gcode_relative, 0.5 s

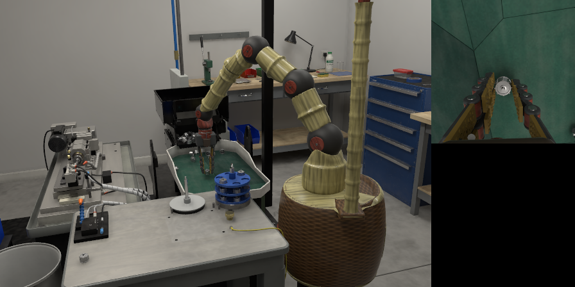R 523 -362 -12, 0 0 -100, 97 26 0, 26. Base. Camera 275 1406 690, 11 -95 -31, -99 -10 -4

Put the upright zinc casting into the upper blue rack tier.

G91 G1 X-34.4 Y90.0 Z62.1 A-0.3 B-0.1 C12.1 S0.0
